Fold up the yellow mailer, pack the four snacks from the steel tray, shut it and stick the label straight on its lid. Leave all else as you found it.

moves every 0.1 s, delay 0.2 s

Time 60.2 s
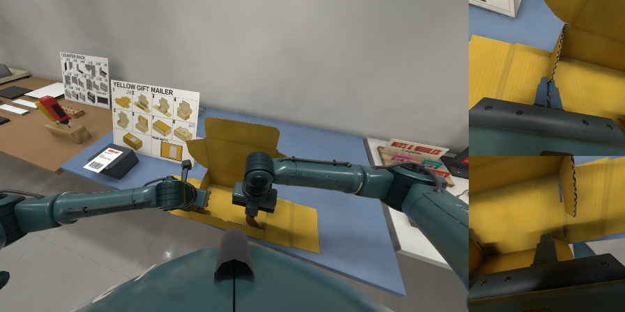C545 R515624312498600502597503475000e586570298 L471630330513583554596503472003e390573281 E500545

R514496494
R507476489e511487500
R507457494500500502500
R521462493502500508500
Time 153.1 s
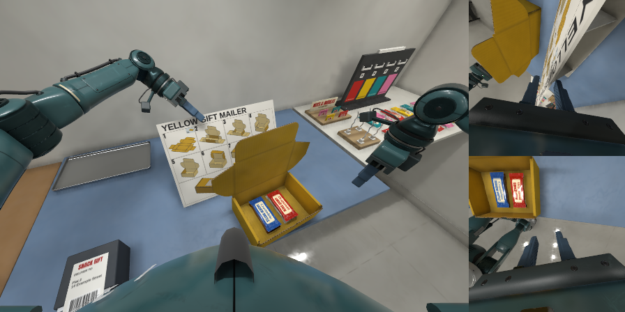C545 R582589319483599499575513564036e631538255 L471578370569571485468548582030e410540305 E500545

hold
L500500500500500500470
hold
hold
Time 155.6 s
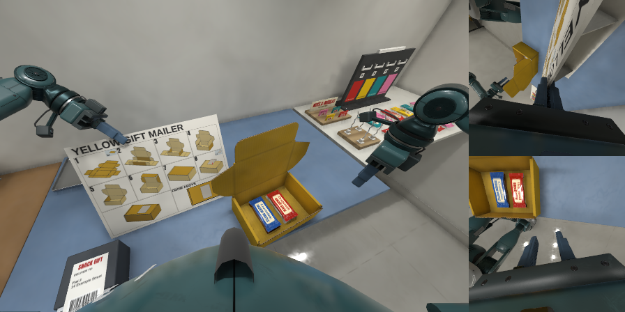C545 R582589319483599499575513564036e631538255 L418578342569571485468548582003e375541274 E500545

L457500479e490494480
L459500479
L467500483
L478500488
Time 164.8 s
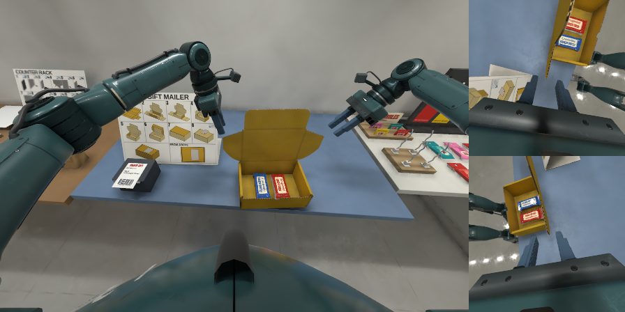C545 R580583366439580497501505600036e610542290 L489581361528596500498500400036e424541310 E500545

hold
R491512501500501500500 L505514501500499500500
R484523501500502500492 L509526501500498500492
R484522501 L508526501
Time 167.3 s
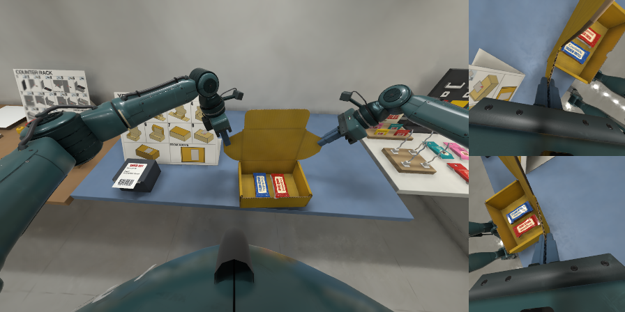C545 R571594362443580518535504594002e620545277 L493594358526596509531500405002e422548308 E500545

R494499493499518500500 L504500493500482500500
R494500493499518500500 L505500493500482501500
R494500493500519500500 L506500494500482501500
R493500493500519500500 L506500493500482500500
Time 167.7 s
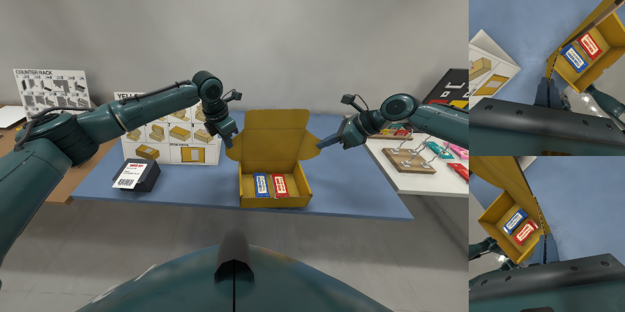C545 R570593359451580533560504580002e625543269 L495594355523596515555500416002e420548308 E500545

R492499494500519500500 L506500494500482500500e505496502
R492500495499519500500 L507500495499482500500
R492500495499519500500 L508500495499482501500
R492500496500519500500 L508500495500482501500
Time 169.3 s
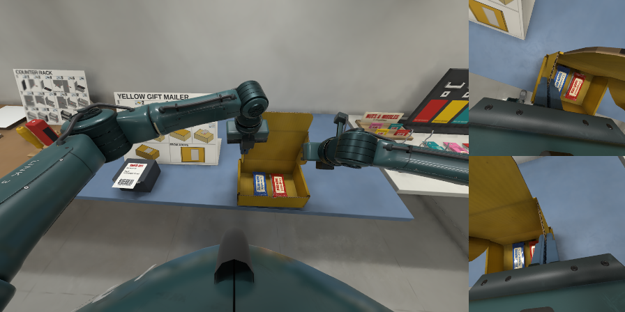C545 R561595348499569573600503499002e623546272 L508595350496595532600502505002e436547311 E500545

R501518488515500500500 L501511487516500500500
R501519488514500500500 L501512488516500500500
R501519489514500500500 L501513489516500500500
R501519490513500500500 L501514489516500501500
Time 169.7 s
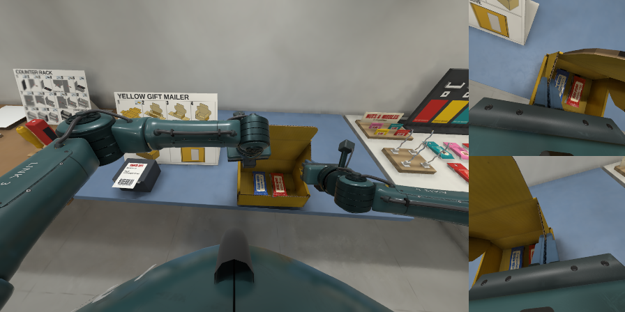C545 R561600343499546589600504499002e625553266 L508599344496584555600501506002e433549310 E500545

R501514493507499500500 L501514490515500501500
L501514491514500500500e508508499
R500503500498500500500 L500509495510501500500e506505499
hold
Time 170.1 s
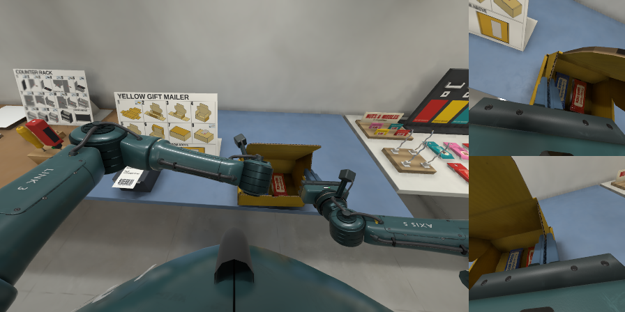C545 R561605339498527596600505501002e624560264 L509605339495567574600501506002e435554310 E500545

R500500500
hold
L501502500500500501514
hold
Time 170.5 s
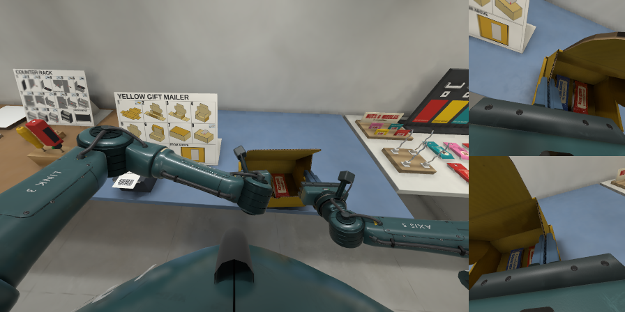C545 R561606339498528596600504500002e624561264 L509607338496561579600500506002e437556309 E500545

L500501500500500500500
hold
L498498499500501500500
L492486489497505502500
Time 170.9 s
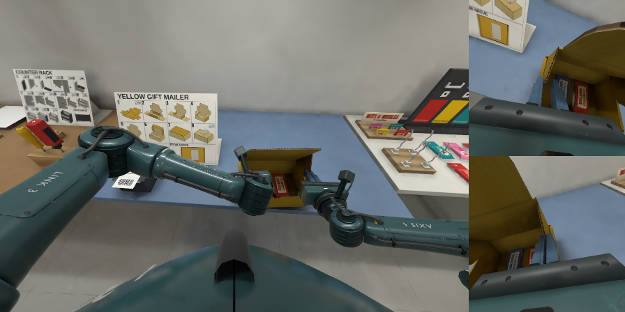C545 R561606339498529596600504501002e624560264 L509607338495561579600500506016e437556309 E500545

L485473480494510505503
L480471485490520510500e463467500
L479476495487528514504e454459496
L485478501485532515500
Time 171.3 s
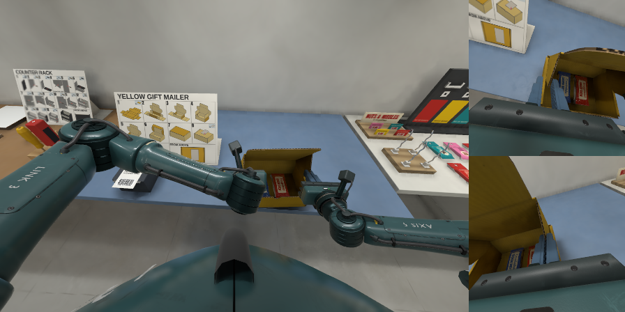C545 R561606339498529596600504501002e624560264 L505600332501565576600505494019e432552310 E500545

L492479502484534515500
L495479504484534515500
L496479506484534516505
L498478512484534516500
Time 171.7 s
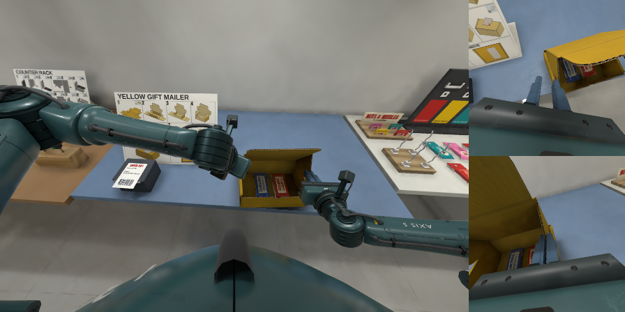C545 R561606339498529596600504501002e624560264 L499591332516582555583519447021e415536307 E500545

L502476520484534516500
L505474528484534516500
L509474531485533515504
L521479527487528512500
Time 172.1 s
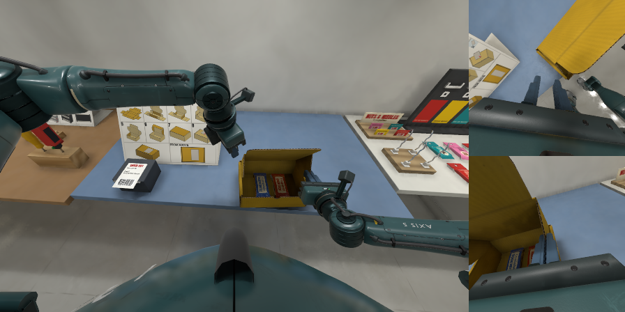C545 R561606339498529596600504500002e624560264 L498581338516595526542517411026e415526306 E500545

L534486519490522510500
L546494510494515507500
L550500502497508504500
L537508490499504502500
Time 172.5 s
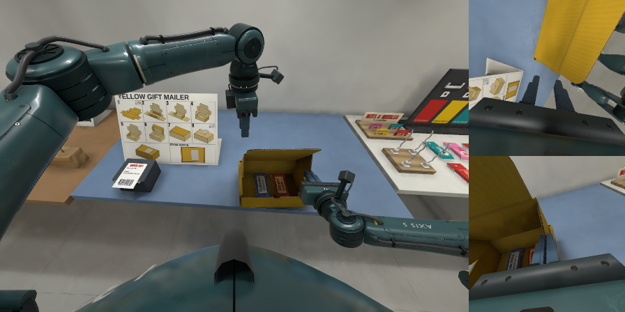C545 R561606339498529596600504501002e624560264 L508573348505600503504503400030e438523310 E500545

L521513480e511503499
R499500500500500500500 L512515477e499503501
L511515476501500500503e498503501
L508517478e495505501
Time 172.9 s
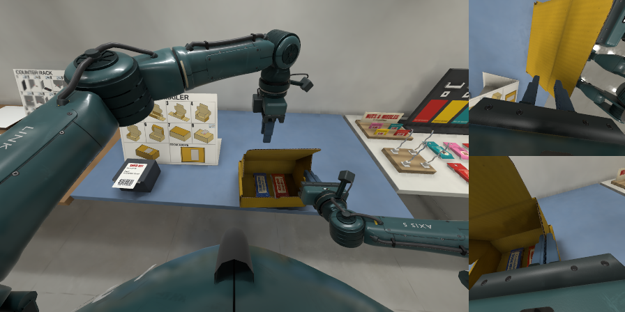C545 R561606339498529596600504501002e624560264 L522576342503600501498501400030e455525309 E500545

L503518481500500500513
L501521485
R501499501 L500524489499500500515
L500526495
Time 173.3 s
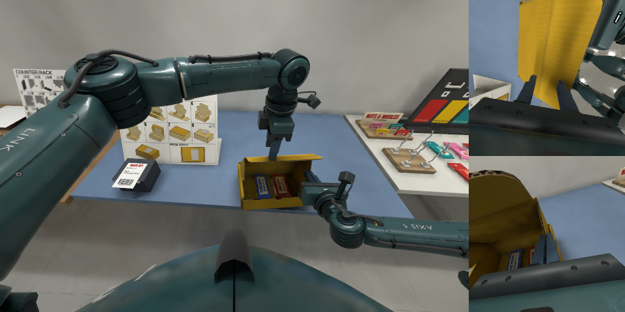C545 R560606339497528596600505501002e624561264 L524583334502600502498502400044e454526310 E500545

L499526500500500500513
L499526506
L499525508
L499517507
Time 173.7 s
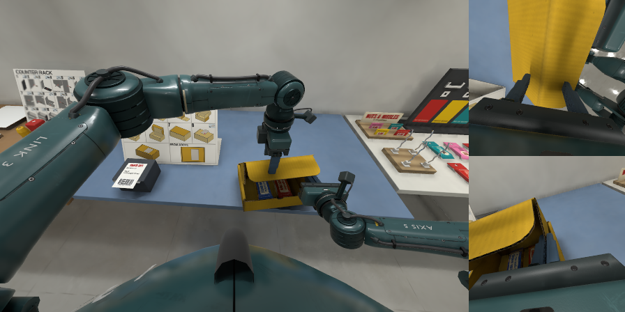C545 R560606339497528596600504502002e624560264 L525592332503600501499501400065e453531310 E500545

hold
hold
hold
R500499501500501500515
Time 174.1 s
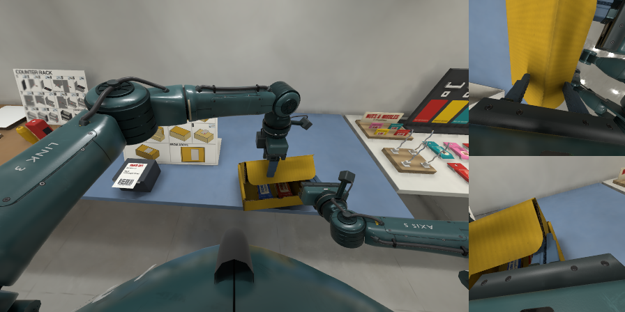C545 R561606339497529596600504501002e624560264 L525597334503600501499501400066e454535311 E500545

R500499501500501500514
R500500500
hold
R501500497500500500500
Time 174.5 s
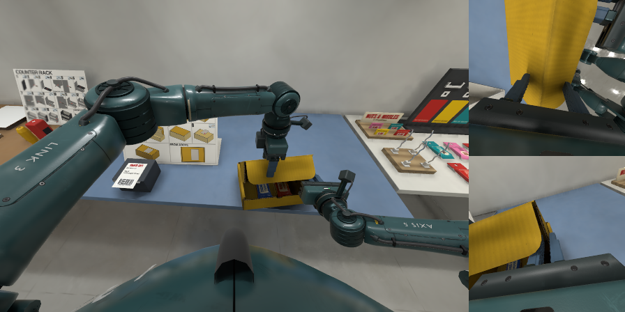C545 R561606339498529596600504501016e624560264 L524597334503600501499501400066e454535311 E500545

R510497482502500500500
R522496469502498499504e516481470
R531502480495490495500e520464461
R536511499487481490504
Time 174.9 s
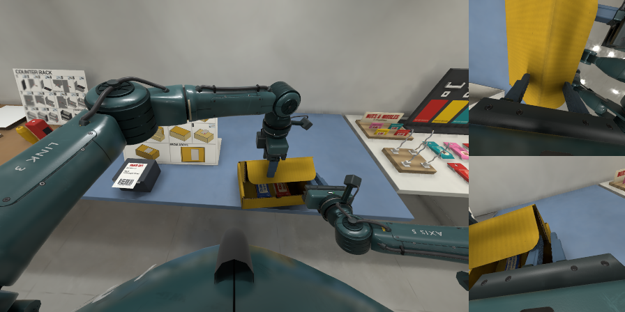C545 R564605334498527596600504501016e626559261 L525597334503600501499501400066e454535310 E500545

R531513507485480489500
R520508506488485491500
R511504506490488493500
R508504506491489494500
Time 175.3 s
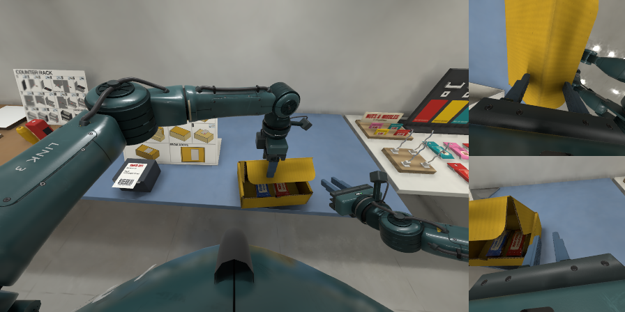C545 R576608333481543588597493525024e632545245 L524597334503600501499501400066e454535311 E500545

R508504505492490495500
R508504505492490495500
R507503506492490494505
R505502507493490494500
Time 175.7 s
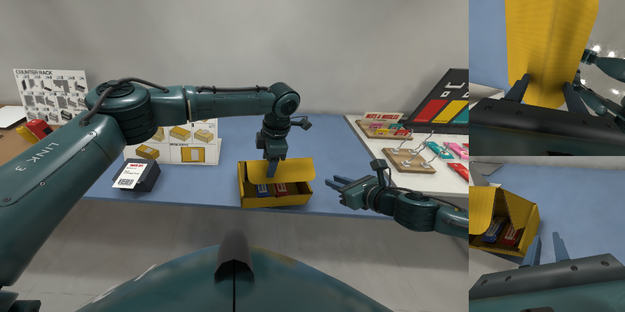C545 R580610336472556578591489540024e633542241 L524597334503600501499501400066e454535311 E500545

R502502507493490495500
R501501507493491495500
R502501506493491495500
R502501506493491495500
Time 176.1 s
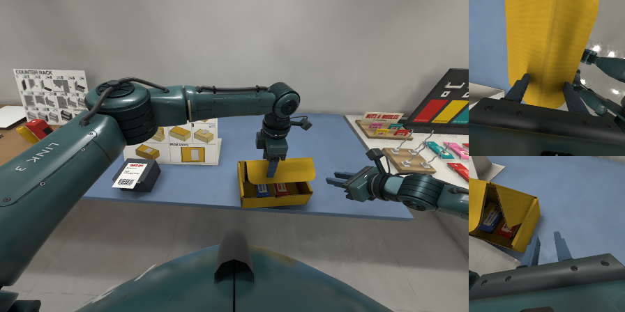C545 R582611339466566567583487554029e633541243 L524597334503600501499501400066e454535311 E500545

R502501506493490495500
R502501508491488494504
R503502515486481489500
R503502521482473485506
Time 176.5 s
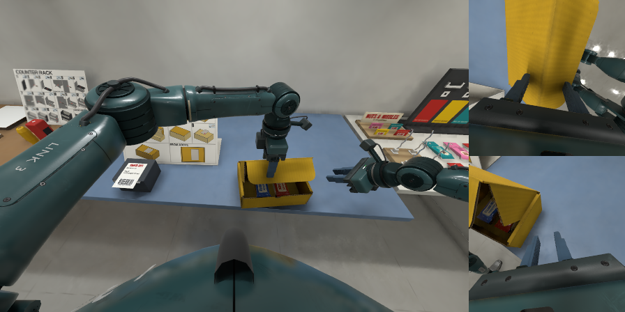C545 R582611342463575555574488567029e632541247 L524597334503600501499501400066e454535311 E500545

R500500525483466483500e478497561
R499499527487462483506e471495562
R497499528494459484500
R495500528499457486505
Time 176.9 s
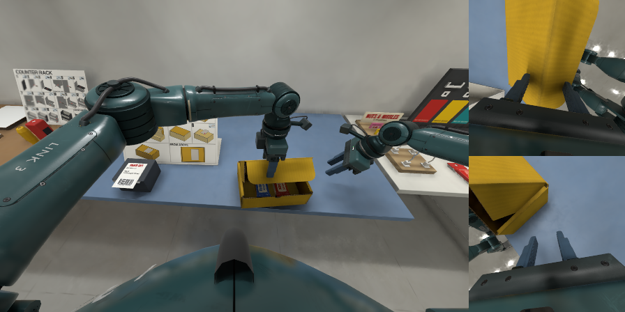C545 R582612351465592520538494592043e627541266 L524597334503600501499501400066e454535311 E500545

R495501527502456487500
R495500527503456488505
R492500526503457489500e466500532
R488500525504456489507e466497528
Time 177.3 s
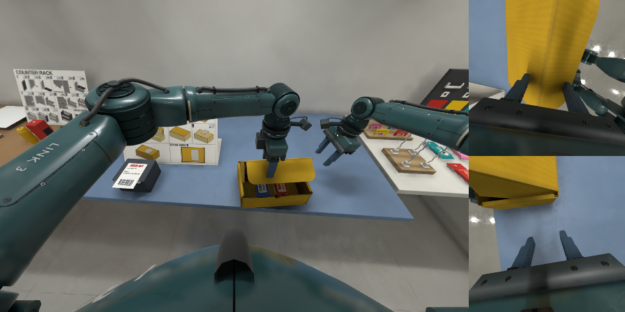C545 R579612362479598500474494596054e613542287 L524598334503600501499501400066e454535311 E500545

R476500520504456491500e467499525
R462502514503456493506e468499520
R450504508503456494500
R444506504502458495500
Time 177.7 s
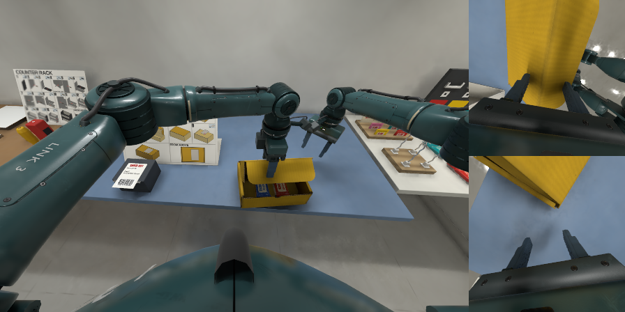C545 R570612371494600496421497561066e598541299 L524597334503600501499501400066e454535311 E500545

R441511501500466497500
R443516501499477499500
R443521501498485500500
R446522500497491500505e450514510
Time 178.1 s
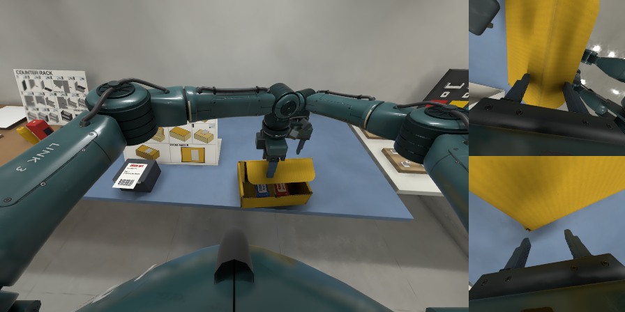C545 R547616371502600496401502510068e584543307 L524598334503600501499501400066e454536311 E500545

R465516499498495500500
R487506500
R500501500500500500497
hold
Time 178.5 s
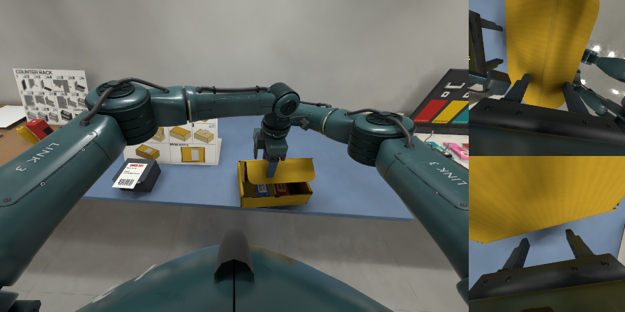C545 R529623370503600493400503497073e566549311 L525598334503600501499501400066e454535310 E500545

hold
hold
hold
R499503493
R497506485
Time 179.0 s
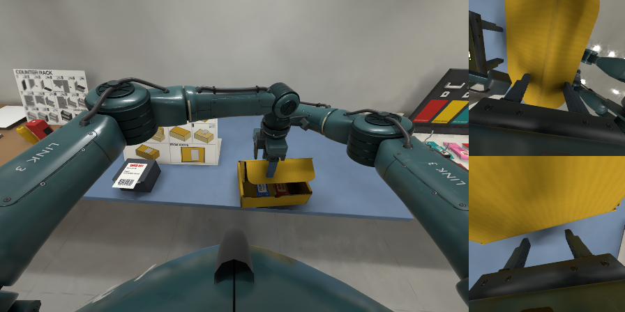C545 R529623370503600493400503498070e565549311 L524598334502600501499501400066e454535311 E500545

R498505485
R500502489 L500501501
L500503504
L501505506501500500493
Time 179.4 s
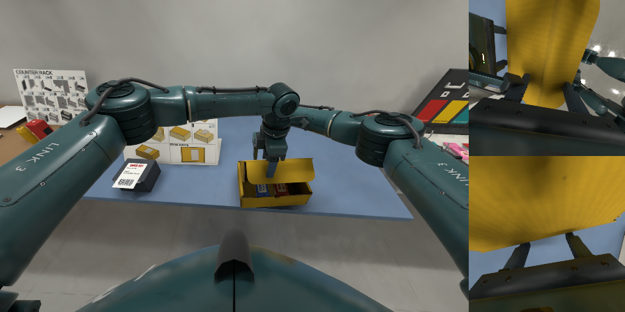C545 R528625366503600494400503497070e570549310 L524598334502600501499501400067e454535311 E500545

R499501498499501501500 L501506506502500500500
L501505506504500500484
L500505505508500500500
L500506503511500500493e494493500
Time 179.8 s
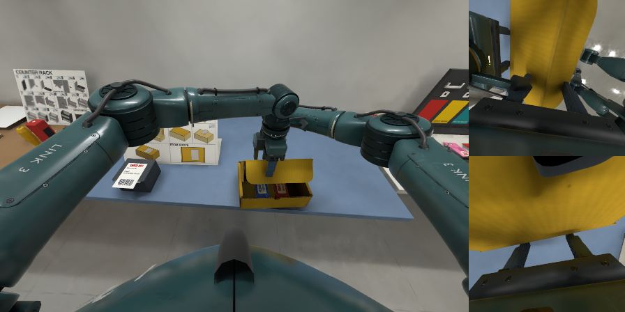C545 R528625365503600494400503497070e572548310 L524599336502600502498502400061e455536310 E500545

Re499499500 L500506502512500500500e496492499
L500507500511500500500
L500508499511500500500
L500509497511500500500
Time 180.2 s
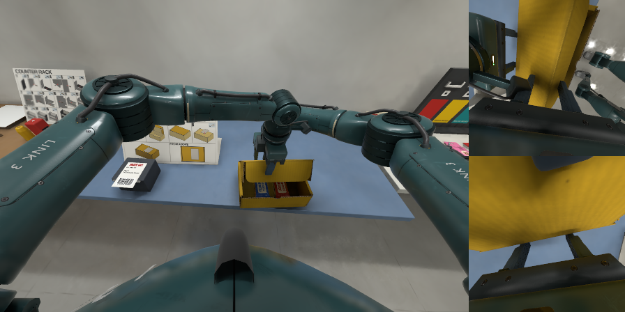C545 R528624365503600493400502497070e572548310 L525600337502599515498515401046e453533311 E500545

L500509497511500500500
L499509498510500500500
L499509498510500500497
L499509498510500501509
